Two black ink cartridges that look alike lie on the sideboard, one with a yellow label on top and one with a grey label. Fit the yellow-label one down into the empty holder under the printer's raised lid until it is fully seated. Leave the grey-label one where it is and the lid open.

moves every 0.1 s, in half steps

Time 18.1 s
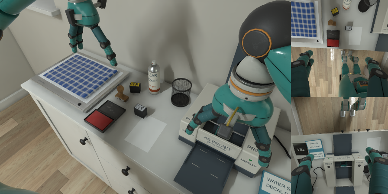C545 R537589303500600500418500557126t500425646i512574647m488574647e571564245 L459574368500600500582500442126t500575645i512426647m488426647e393550364

Lt500499500i500501500m500501500
L501504504500502500500t500491500i500509500m500509500
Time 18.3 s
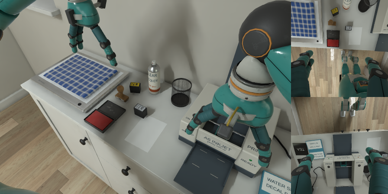C545 R537589303500600500418500557126t500425646i512574647m488574647e571564245 L459574368500600500582500442126t500574646i512427647m488427647e393550364

L503512511501508498500t500488500i500512500m500512500
L504518520501514496500t500489500i500511500m500511500e488500498
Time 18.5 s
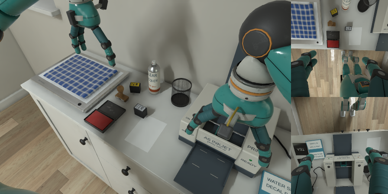C545 R537589303500600500418500557126t500425646i512574647m488574647e571564245 L460575369500600500580500440115t500567646i512434647m488434647e393551365

L504522528502516494500t500492500i500511500m500511500e481492494
L502524534504520493500t500494500i500511500m500511500e480496496
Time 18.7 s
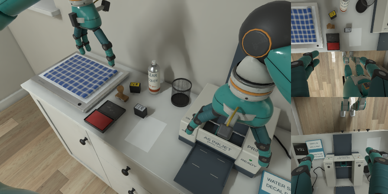C545 R537589303500600500418500557126t500425646i512574647m488574647e571565245 L460578373503600500575498434101t500560646i512442647m488442647e391550364

L503528539504524493500t500494500i500511500m500511500e483506501
L506532542502526492500t500494500i500511500m500511500
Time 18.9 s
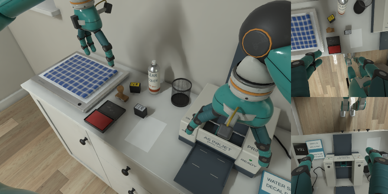C545 R537589303500600500418500557126t500425646i512574647m488574647e571564245 L461581377506600502569497428090t500557646i512449647m488449647e390550364

L506534543503528490500t500493500i500511500m500511500
L507536548505530489500t500492500i500511500m500511500
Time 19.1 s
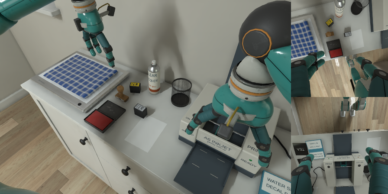C545 R537589303500600500418500557126t500425646i512574647m488574647e571564245 L462584381508600501563496422082t500554646i512454647m488454647e388553365

L508538550505530489500t500492500i500511500m500511500
L512542552505532491500t500491500i500505500m500505500
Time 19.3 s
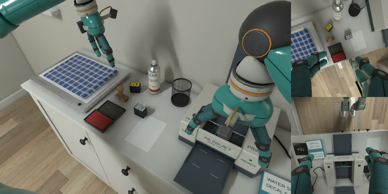C545 R537589303500600500418500557126t500425646i512574647m488574647e571564245 L463589388513599502551495414068t500548646i512462647m488462647e387555366

L514542552505534491500t500491500i500504500m500504500
L514542552505534489500t500491500
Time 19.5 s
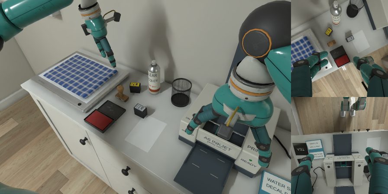C545 R537589303500600500418500557126t500425646i512574647m488574647e571564245 L464592392516599502542495410063t500543646i512463647m488463647e388558367

L511542553503534489500t500500499i500504499m500504499
L512546552503534489500t500492498i500510498m500510498
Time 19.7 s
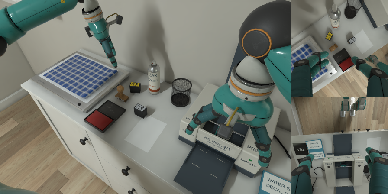C545 R537589303500600500418500557126t500425646i512574647m488574647e571564245 L466598399521598500527494404057t500540646i512466646m488466646e388561368

L514550550505532489500t500496499i500502499m500502499
L517552549505530489500t500488498i500506499m500506499
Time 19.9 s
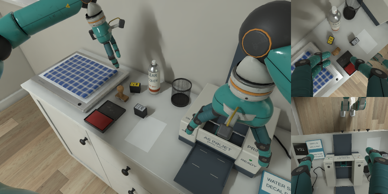C545 R537589303500600500418500557126t500425646i512574647m488574647e571564245 L467604404525597499515495401049t500535645i512469646m488469646e389565369

L515552548505530491500t500500501i500495501m500495501
L516554544505528491500
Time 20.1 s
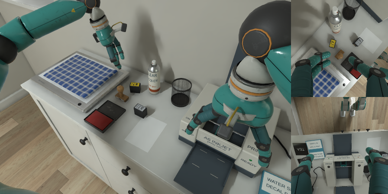C545 R537589303500600500418500557126t500425646i512574647m488574647e571564245 L469609410528596498504496400047t500533645i512469646m488469646e391568370

L518554539505526491500
L518552530504524493500
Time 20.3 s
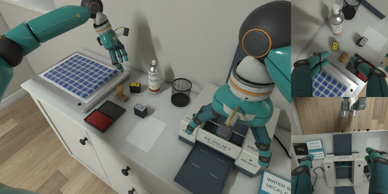C545 R537589303500600500418500557126t500425646i512574647m488574647e571564245 L471615413531595496495498400053t500535646i512466647m488466647e393571371

L517552526504520495500
L516550522504516495500
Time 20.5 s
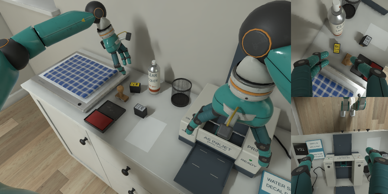C545 R537589303500600500418500557126t500425646i512574647m488574647e571564245 L473621416532595495488499401053t500536646i512465647m488465647e396575372

L518546516502512494500
L517542511501508496500
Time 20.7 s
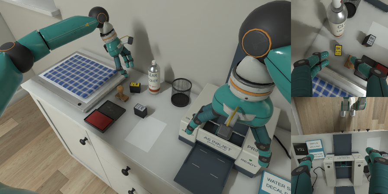C545 R537589303500600500418500557126t500425646i512574647m488574647e571564245 L475625417534594494483499401053t500536646i512465647m488465647e398578372

L515540507
L511536503
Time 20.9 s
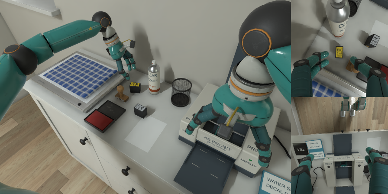C545 R537589303500600500418500557126t500425646i512574647m488574647e571564245 L476630418534594494482500402053t500536646i512465647m488465647e400580372

L508528502
L504518499
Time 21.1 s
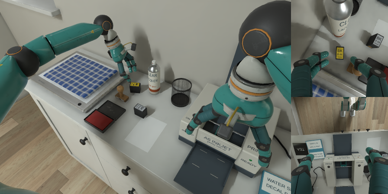C545 R537589303500600500418500557126t500425646i512574647m488574647e571564245 L477632418534594494483500402053t500536646i512465647m488465647e401581372

L502508499
hold
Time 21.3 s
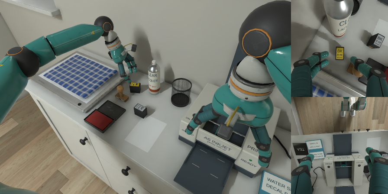C545 R537589303500600500418500557126t500425646i512574647m488574647e571564245 L477633418534594494483500402053t500536646i512465647m488465647e401582372

hold
L502504501
L504510499
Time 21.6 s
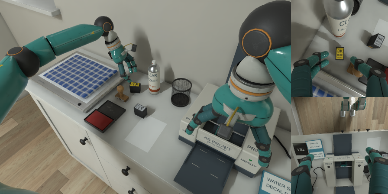C545 R537589303500600500418500557126t500425646i512574647m488574647e571564245 L477633418534594494483500402053t500536646i512465647m488465647e401582372

L507514498
L505516497
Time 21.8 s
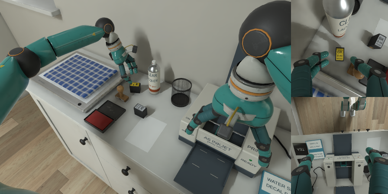C545 R537589303500600500418500557126t500425646i512574647m488574647e571564245 L478635418534594494483500402053t500536646i512465647m488465647e402583372

L504520499
L505524497
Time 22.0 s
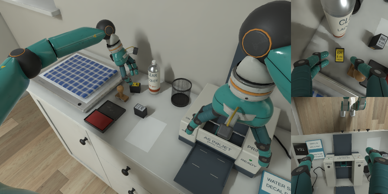C545 R537589303500600500418500557126t500425646i512574647m488574647e571564245 L478637418534594494483500402053t500536646i512465647m488465647e402584372

L506526500
L506526500
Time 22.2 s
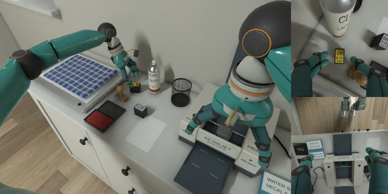C545 R537589303500600500418500557126t500425646i512574647m488574647e571564245 L479640418534594494483500402053t500536646i512465647m488465647e403585372

L504524499
L501524498
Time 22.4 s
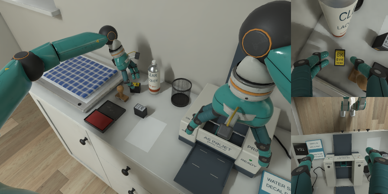C545 R537589303500600500418500557126t500425646i512574647m488574647e571564245 L480642418534594494483500402053t500536646i512465647m488465647e403586372

L500522500
L500520500
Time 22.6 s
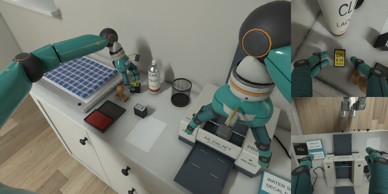C545 R537589303500600500418500557126t500425646i512574647m488574647e571564245 L480645417534594494483500402053t500536646i512465647m488465647e403588372

L500516500
L500512500
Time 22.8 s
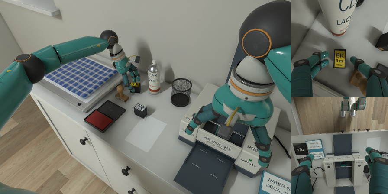C545 R537589303500600500418500557126t500425646i512574647m488574647e571564245 L480646417534594494483500402053t500536646i512465647m488465647e403588372

L500506500
hold
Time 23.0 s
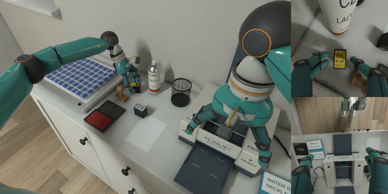C545 R537589303500600500418500557126t500425646i512574647m488574647e571564245 L480647418534594494483500402053t500536646i512465647m488465647e403589372

hold
Lt500496500i500504500m500504500
Lt500495500i500505500m500505500
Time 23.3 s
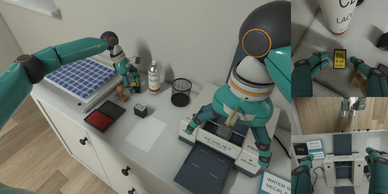C545 R537589303500600500418500557126t500425646i512574647m488574647e571564245 L480647417534594494483500402052t500535646i512466647m488466647e403589372

Lt500495500i500505500m500505500
Lt500495500i500505500m500505500
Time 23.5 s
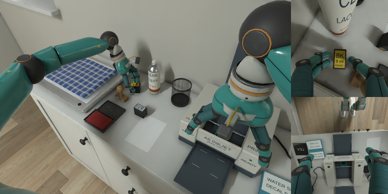C545 R537589303500600500418500557126t500425646i512574647m488574647e571564245 L480647417534594494483500402044t500531646i512470647m488470647e403589372

Lt500494500i500505500m500505500
Lt500494500i500505500m500505500
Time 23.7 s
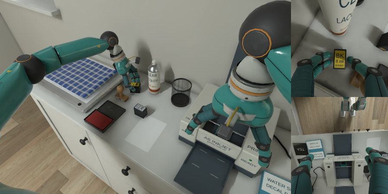C545 R537589303500600500418500557126t500425646i512574647m488574647e571564245 L480647417534594494483500402037t500527646i512473647m488473647e403589372

Lt500494500i500505500m500505500
Lt500494500i500505500m500505500
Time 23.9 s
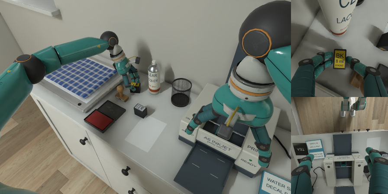C545 R537589303500600500418500557126t500425646i512574647m488574647e571564245 L480647417534594494483500402031t500524646i512476647m488476647e403589372

Lt500494500i500505500m500505500
Lt500494500i500505500m500505500
Lt500495498i500503499m500503499
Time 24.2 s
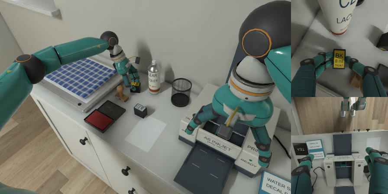C545 R537589303500600500418500557126t500425646i512574647m488574647e571564245 L480647417534594494483500402027t500521646i512477647m488477647e403589372

Lt500486494i500510496m500510496
Lt500478490i500517494m500517494
